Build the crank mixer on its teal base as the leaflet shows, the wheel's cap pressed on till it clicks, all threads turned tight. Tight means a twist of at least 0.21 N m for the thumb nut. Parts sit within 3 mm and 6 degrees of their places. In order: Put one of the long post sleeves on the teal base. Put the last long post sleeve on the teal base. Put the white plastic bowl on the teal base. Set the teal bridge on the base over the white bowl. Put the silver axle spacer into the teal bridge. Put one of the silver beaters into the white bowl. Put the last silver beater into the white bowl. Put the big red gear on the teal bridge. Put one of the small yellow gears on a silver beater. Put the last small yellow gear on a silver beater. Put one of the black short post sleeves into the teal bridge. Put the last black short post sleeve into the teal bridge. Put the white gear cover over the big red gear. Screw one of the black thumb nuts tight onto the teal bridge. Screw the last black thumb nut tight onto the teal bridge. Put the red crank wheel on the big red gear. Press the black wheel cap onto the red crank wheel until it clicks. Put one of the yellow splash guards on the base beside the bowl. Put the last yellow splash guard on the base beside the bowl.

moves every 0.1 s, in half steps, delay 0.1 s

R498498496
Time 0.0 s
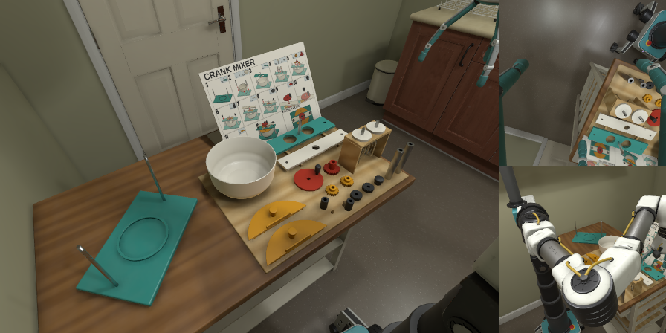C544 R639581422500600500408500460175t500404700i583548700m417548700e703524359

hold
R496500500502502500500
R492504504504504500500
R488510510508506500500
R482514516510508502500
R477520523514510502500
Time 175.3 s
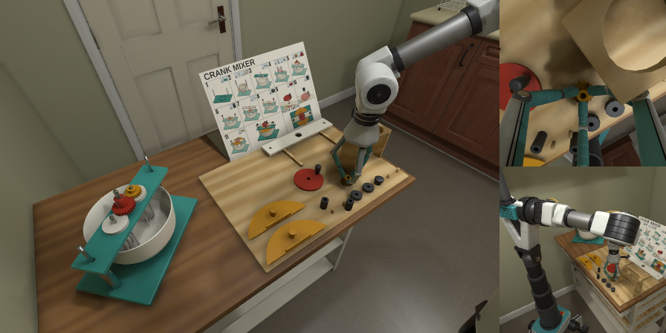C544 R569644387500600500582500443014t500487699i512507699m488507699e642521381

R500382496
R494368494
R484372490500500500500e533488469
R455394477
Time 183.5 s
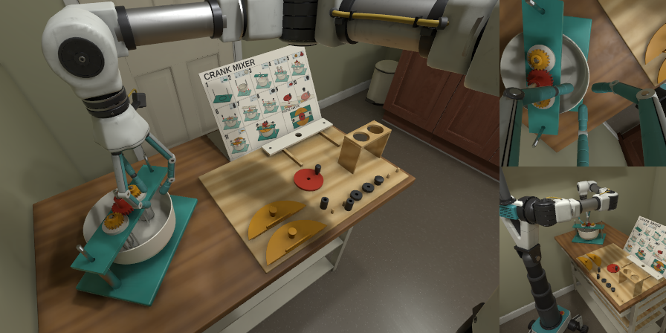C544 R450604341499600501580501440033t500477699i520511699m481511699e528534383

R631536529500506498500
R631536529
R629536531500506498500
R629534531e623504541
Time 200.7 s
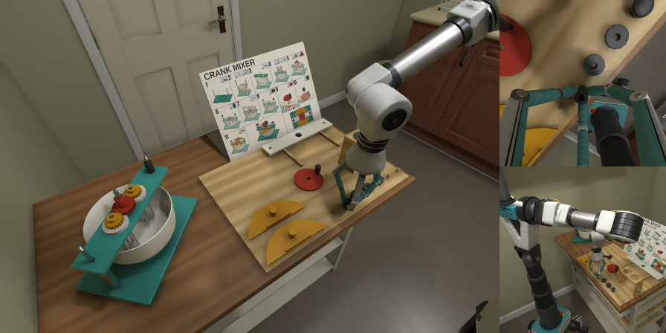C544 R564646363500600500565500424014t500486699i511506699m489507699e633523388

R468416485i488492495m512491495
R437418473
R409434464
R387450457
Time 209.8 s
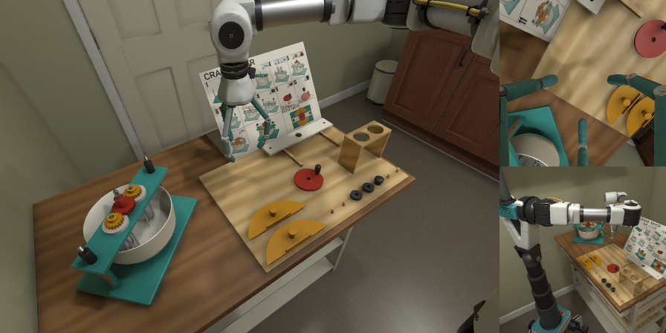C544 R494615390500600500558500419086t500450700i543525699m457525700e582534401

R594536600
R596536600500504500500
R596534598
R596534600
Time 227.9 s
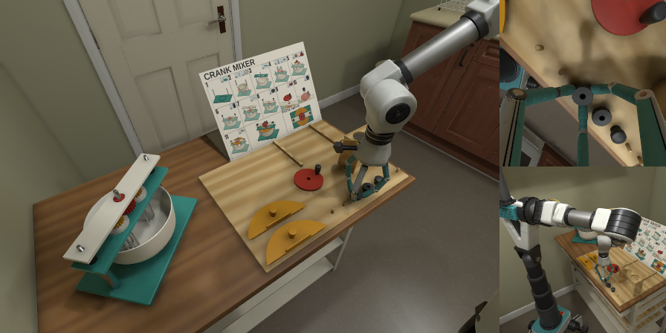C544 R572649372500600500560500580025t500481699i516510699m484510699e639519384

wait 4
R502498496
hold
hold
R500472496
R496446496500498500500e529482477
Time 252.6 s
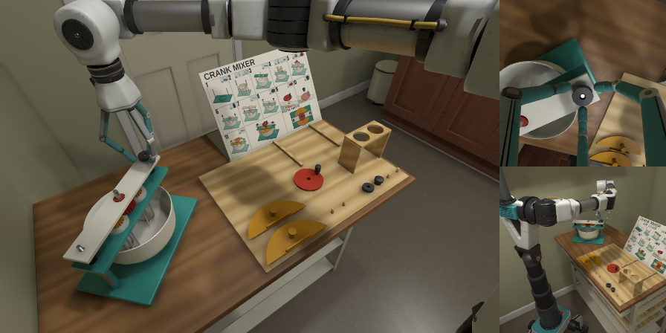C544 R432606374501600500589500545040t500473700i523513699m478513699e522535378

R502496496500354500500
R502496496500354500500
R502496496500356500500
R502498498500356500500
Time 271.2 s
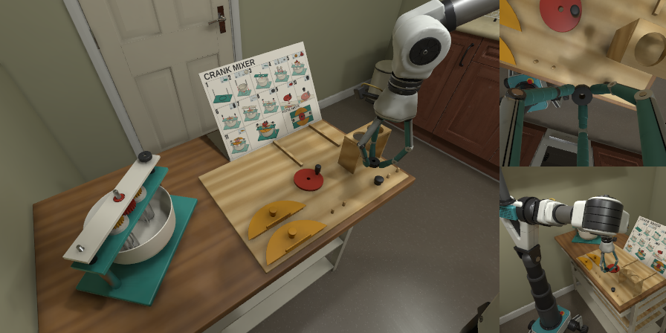C544 R575620376499600500591500541025t500480698i516510699m484509699e653504369

R371480445500436500500
R371480443500436500500
R371480443500434500500
R371480443500434500500
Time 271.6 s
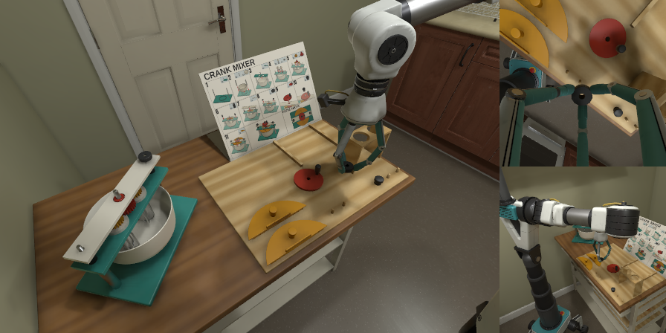C544 R555616368500600500571500571025t500480699i516510699m484509699e637516385

R369482443500434502500
R371480443500436502500
R373480443500436502500e345568532
R373480443500436500500e342556522
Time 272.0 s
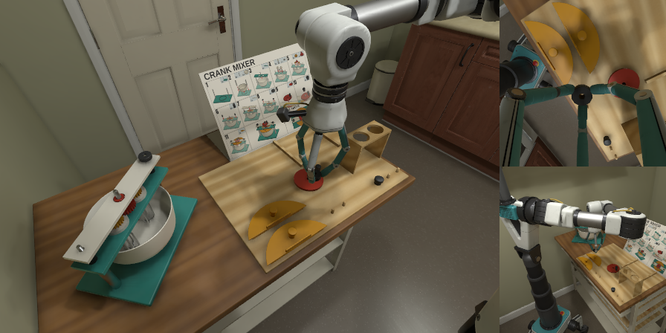C544 R530613358500600500535500594025t500480699i516510699m484509699e605535398

R373480443502434500500
R373480443502434500500
R375480441502434502500
R375480441500434502500
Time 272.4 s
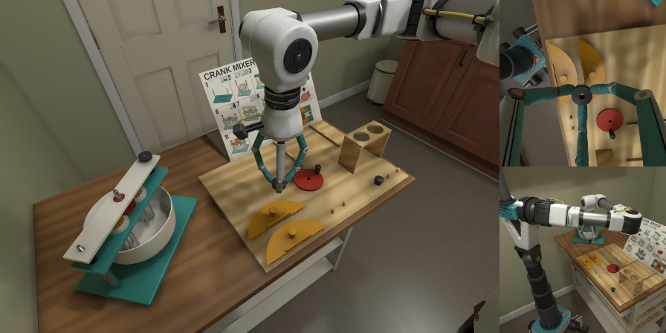C544 R511610351500600500502500600025t500480699i516510699m484509699e584541400

R375478443500436502500
R373480443500436500500
R373480443500436502500
R373480443500434502500
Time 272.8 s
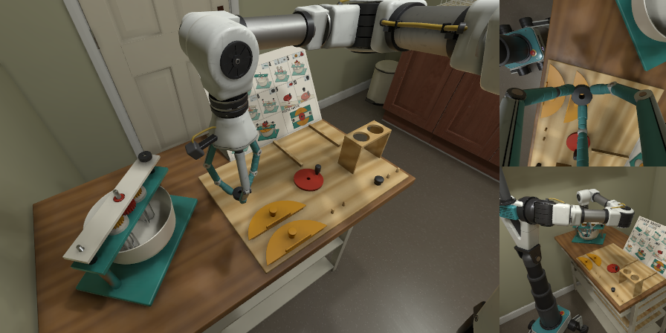C544 R487607341501600500461500592025t500480699i516510699m484509699e552545394

R375480443500434502500
R375480443502434502500
R375480443502434502500
R373480443500434502500
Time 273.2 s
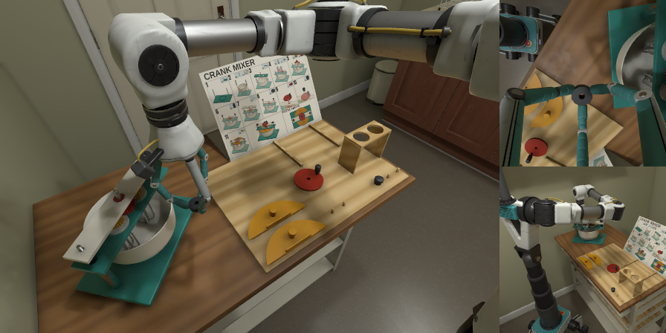C544 R465604332501600500429500571025t500480699i516510699m484509699e532543384

R373480443500436502500
R373480443500436502500t500511497i487490495m513489495
R375478443500434502500
R377480445500434502500
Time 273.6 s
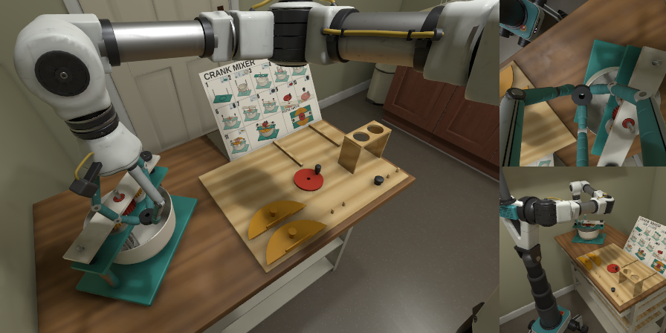C544 R446602325501600500410501544025t500480699i516509699m484509699e518540374

R381480447500438502500
R391484451500444502500
R417496462502456504500
R447510475502470504500
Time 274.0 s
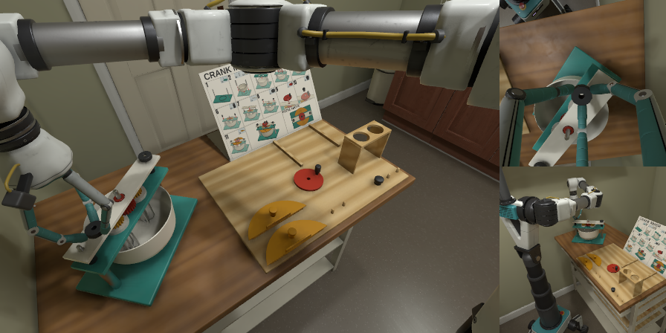C544 R424599316501600499400501506025t500480699i516509699m484508699e501534354

R476514489
hold
hold
hold
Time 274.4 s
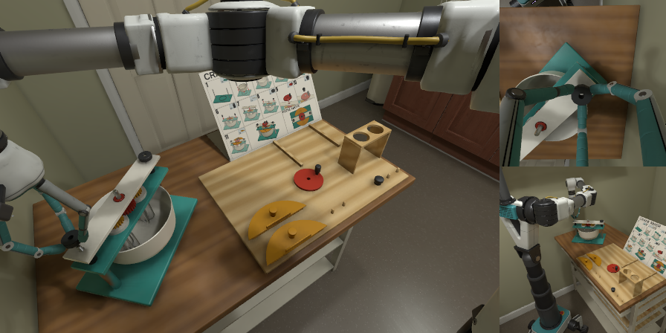C544 R419601314500600500400500497025t500480699i516509699m484508699e500534351

R502498496
hold
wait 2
R504498496
hold
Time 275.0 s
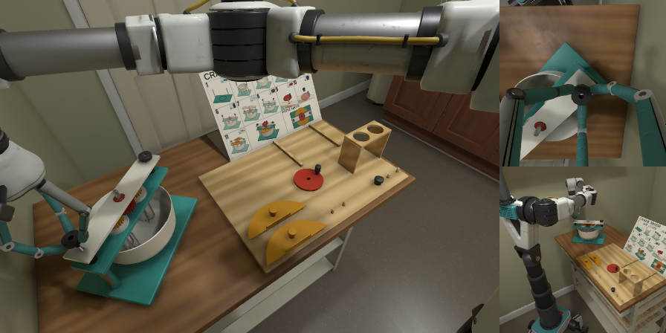C544 R418601314500600500400500497025t500480699i516509699m484508699e500534351

R504498496
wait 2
R502500496
R502504494
R502506492
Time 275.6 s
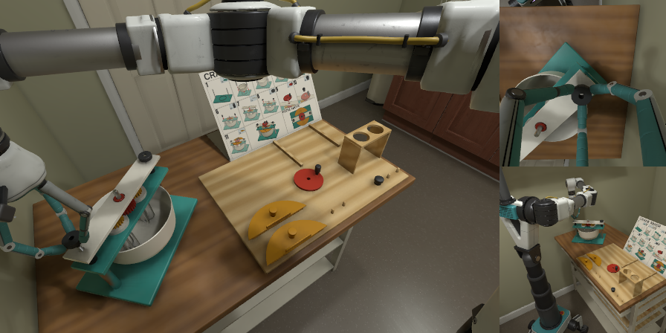C544 R419601314500600500400500497025t500480699i516509699m484508699e500535351

R502508494
R502508494
R502510496
R502512498
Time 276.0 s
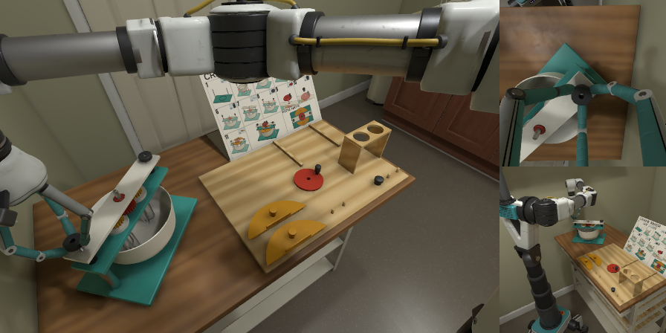C544 R419602313500600500400500497025t500480699i516509699m484508699e500535351

R500514498i488489495m514491495
R500514498
R500510496
hold
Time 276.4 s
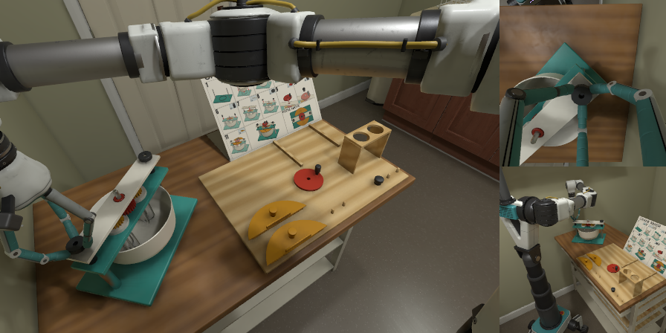C544 R419605313500600500400500497025t500480699i517508699m484509699e500536351

R502500496
R502498496i487491495m512490495
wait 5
R502498496500546500500t500514496i484489493m515487493
R502498496500592500500t500519494i478486490m521484490
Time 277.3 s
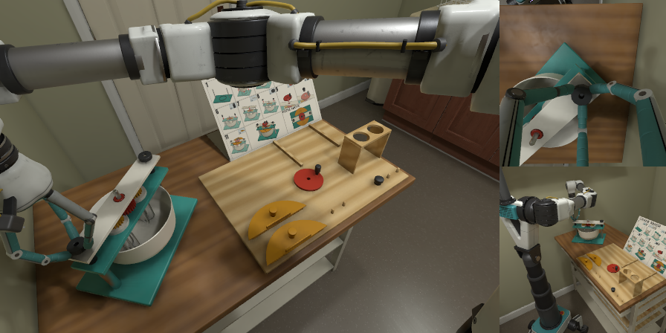C544 R419605313500600500400500497025t500480699i516508699m484509699e500537351

R502498496500630500500t500520494i477486490m522483490
R502498496500642500500
R502498496500646500500i478485490
R502498494500646500500m523483489
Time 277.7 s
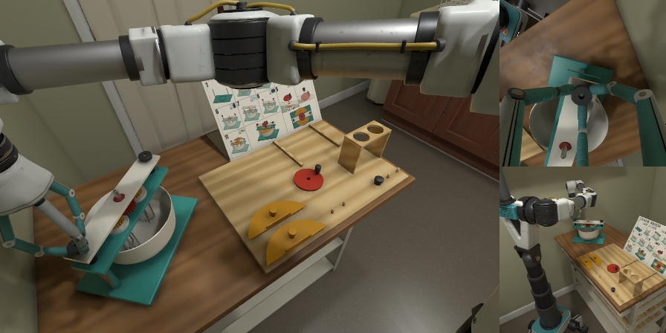C544 R419605313500600500416500554024t500480699i515509698m484509699e500537351

R502498494500646500500
R502498494500646502500
R502498494500646502500e500514498
R500498494500646502500
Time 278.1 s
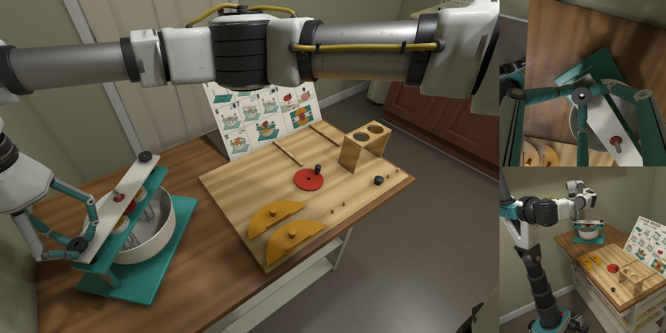C544 R419606314500600500484500599024t500481699i515509698m484509699e500538350

R500498494500646500500
R500498492500646500500i477484490m522481490
R500498494500646500500
R498498494500646500500e500514494
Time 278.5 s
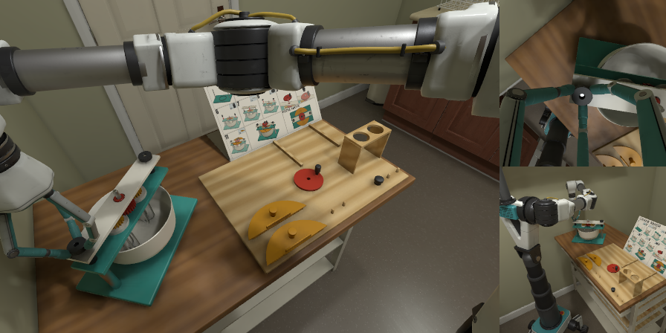C544 R419606314500600500562500578024t500481699i516509698m484509699e500540350

R498498494500646500500
R498498494502646500500
R498498494502646500500
R498498494502646500500
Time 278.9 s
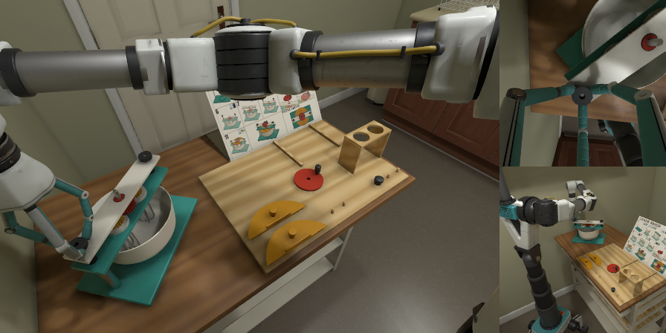C544 R419606313501600500600499496024t500481699i516509698m484509699e500543349

R498498494500646502500e500520494
R498498496500646502500
R498498496500646502500t500518494i477485490m520482490
R498498496500646500500
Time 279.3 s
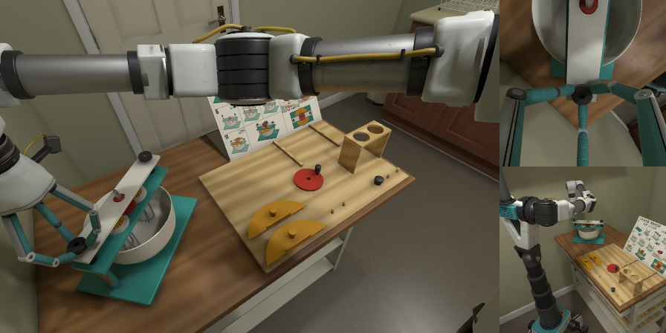C544 R419606313500600500572500430024t500481699i516509699m485509699e500545349

R498498496500646500500
R498498498500646500500
R498498498502646500500
R500498498502646500500t500515496i482489493m515486493
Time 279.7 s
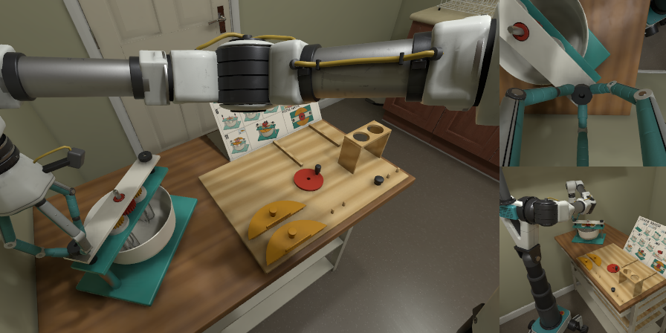C544 R419606313500600500486500401024t500480699i516508698m485508699e500548348

R500498498500646500500t500505499i494496498m505495498
R500498498500638500500t500499500i501500500m500501500e502520490
R502498498500600500500t500499500i501501500m499501500
R502500498500548500500t500499500i501501500m498501500
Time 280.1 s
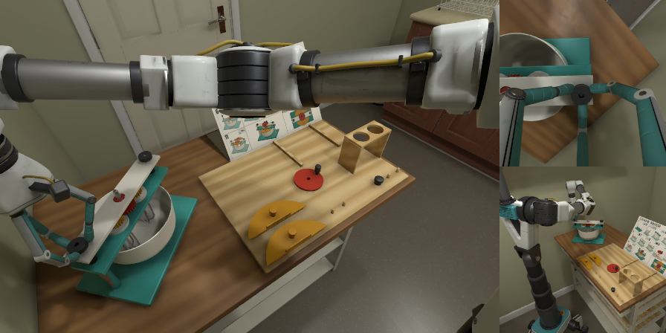C544 R419606313500600500418500442027t500478699i518508699m484510699e500550346

R502498496500474500500t500498500i502502500
R502498498500414500500t500497500i503502500m497500500
R502498498500374500500m497500500
R502498498500358500500i502502500m496502500
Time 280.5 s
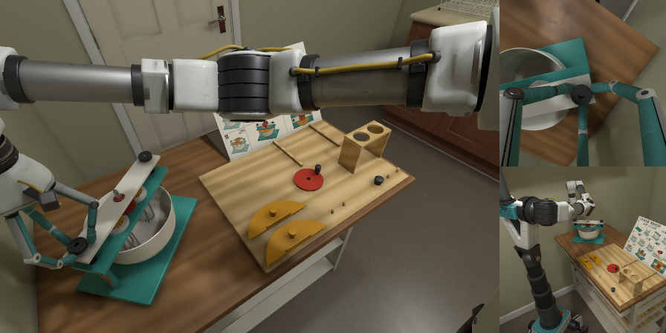C544 R419606313500600500422500438032t500476699i520510699m482511699e500550346

R502498498500356500500i502502500m497502500
R502498496500354500500t500499500
R502498498500354500500m499501500
R500496498500354502500
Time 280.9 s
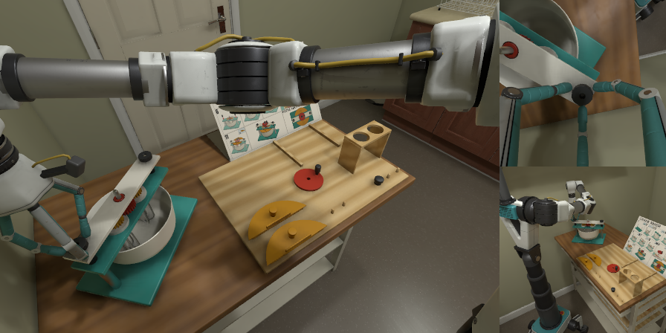C544 R419606313500600500502500400038t500474699i522512699m478513699e500546348

R500498498500356500500
R502498496500356500500e500492502
R502498496500354500500
R502498496500354500500
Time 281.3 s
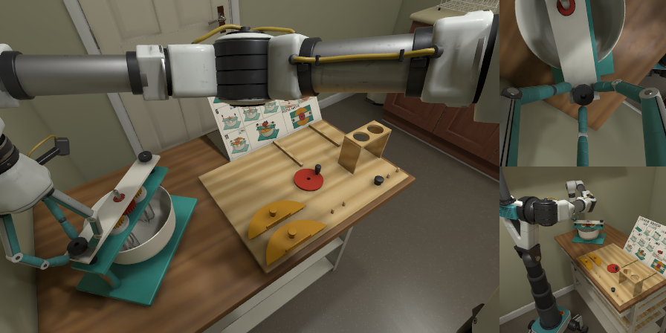C544 R419606313500600500568500427039t500474699i522513699m478513699e500544349

R502498498500354500500
R502498498500356500500
R502498496500354500500
R500496498500354500500
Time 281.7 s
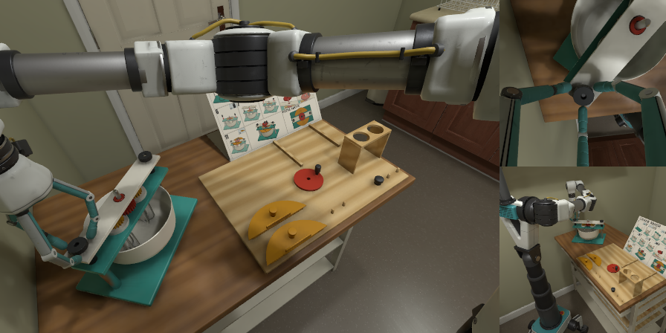C544 R419606313500600500600500502039t500474699i522513699m478513699e500542349

R500496496500354500500
R502498498500356500500
R502498496500356500500e502498502
R502498498500354500500
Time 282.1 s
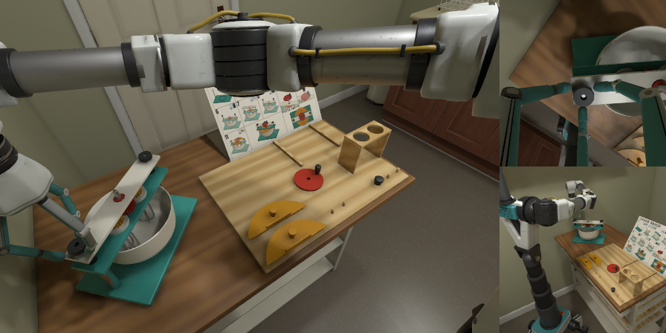C544 R419606313500600500566499576039t500474699i522513699m478513699e500540350

R502498498500354500500
R502498498500354500500
R500498498500356500500
R500498496500356500500
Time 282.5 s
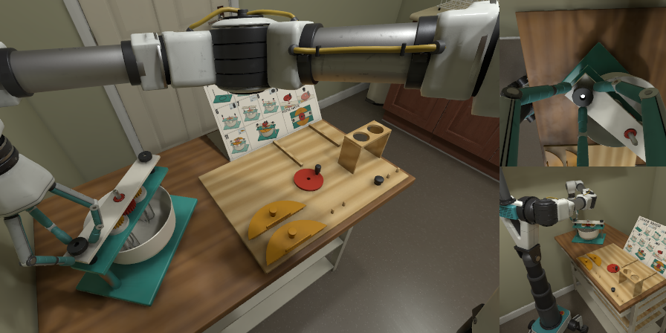C544 R419606313500600501488499599039t500474699i522513699m478513699e500539350

R502498498500354500500
R502498496500354498500t500502500i499500500m502499500
R502498498500354500500t500504500i497499500m504498500
R502498496500362500500t500504500
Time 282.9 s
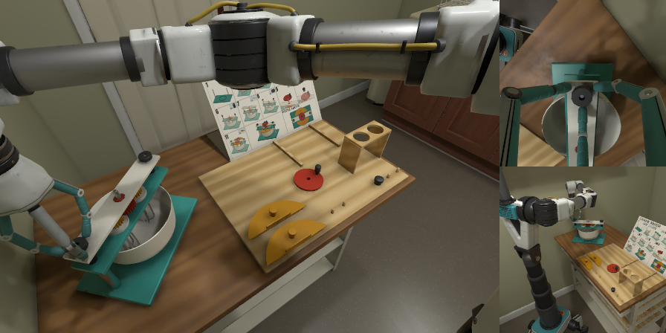C544 R419606313500600500413500549038t500475699i522513699m478513699e500537351

R502496496500402500500t500504500i497498500m504498500
R502498498500446500500t500504500i497498500m503498500
hold
Rt500501500i501500501m501500500
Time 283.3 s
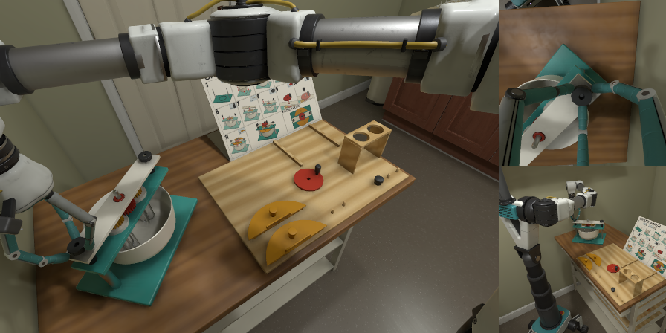C544 R419606313500600500400500497029t500479700i518510699m482510699e500536351

Rt500508498i492495498m510495497
Rt500516494i482490493m520489492
Rt500521492i476486490m526485489
R500498496500508500500t500516494i482490493m520488492
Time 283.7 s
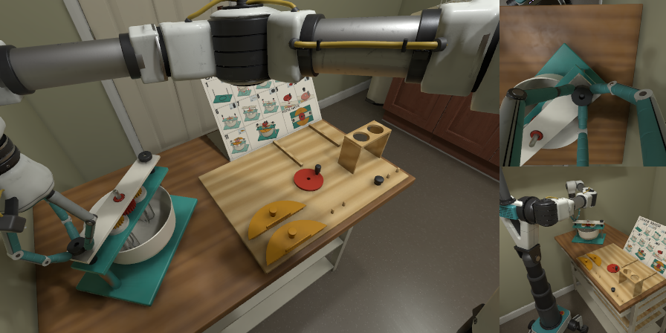C544 R419606313500600500400500497025t500481698i516509698m484510699e500536351

R500496496500546500500t500518494i479489492m523486491
R500496496500592500500t500519494i478489491m524485490e498512494
R500496496500626500500
R500496496500640500500
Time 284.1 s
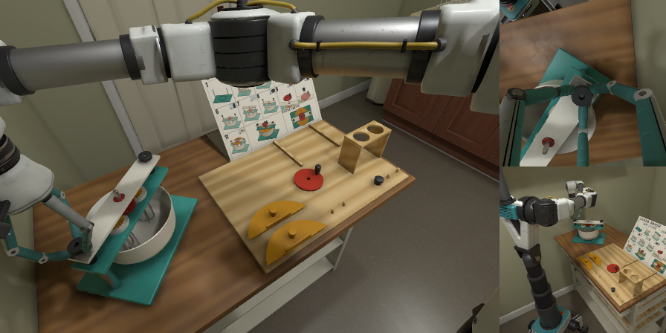C544 R419606313500600500404500527024t500481698i516508698m484510699e500537351

R500496496500644500500t500515495i481492493m520486491
R502496496500646500500t500513496i484493494m518487493
R502496496500646500500t500515495i481492493m520486491
R502498496500646500500t500518494i479490492m523484490
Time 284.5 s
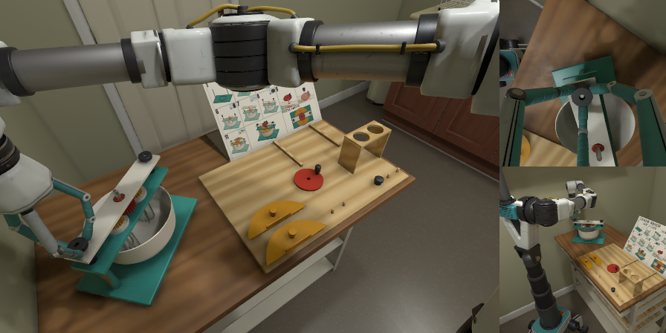C544 R419606313500600500454500589025t500481698i516509698m484510699e500538351

R502498496500644500500i477489491m525483489
R502496496500644500500
R502496496500646500500m524483489e498514494
R502496494500646500500
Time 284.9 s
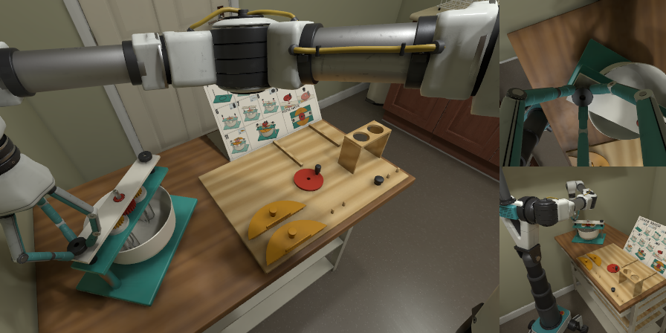C544 R419606313500600500535500594024t500482698i516509698m484510699e500539351

R502496494500646500500
R502496494500646500500
R500498494500646500500
R500496494502646500500
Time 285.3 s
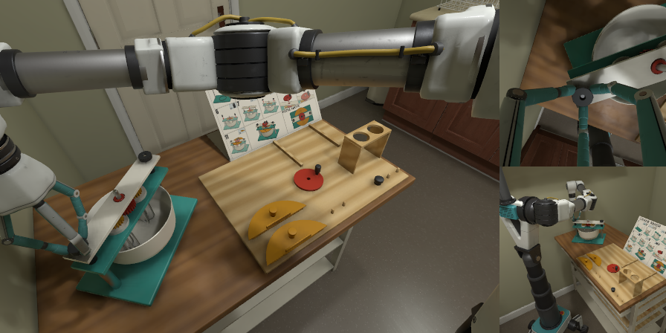C544 R419606314500600500596500527024t500482698i516509698m484510699e500542350

R500496494502644500500
R500496494500644500500e500518492
R500498494500646502500
R500498494500646502500i476490491m523481489
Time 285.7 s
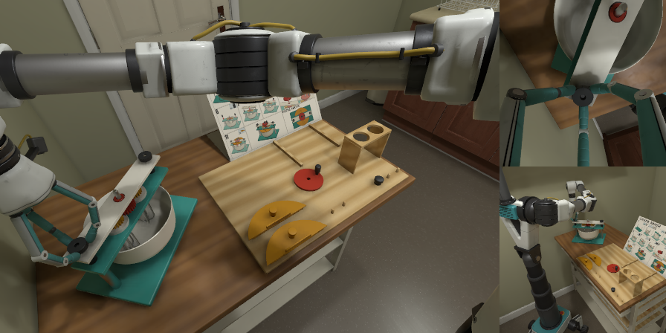C544 R419606314500600500590500456024t500482698i517509699m484511699e500543349

R500496494502646500500
R498496494500646500500
R498498494500646500500
R498498494500646500500
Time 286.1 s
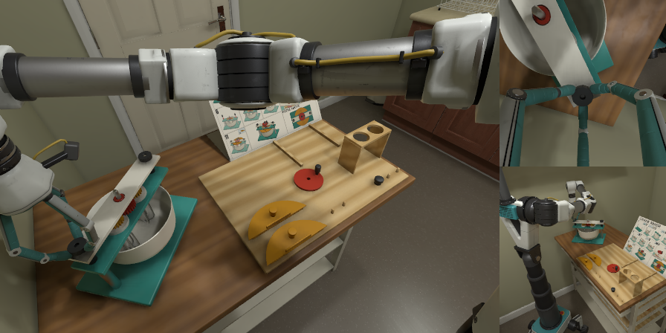C544 R419606313500600500517500401024t500482698i516509698m484510699e500547348

R498496494502644500500
R498496496502644500500t500514496i481493494m518486493
R498496496502646502500t500505499i494498498m506496498e500520490
R498498496500638502500t500500499i500501500m500501500
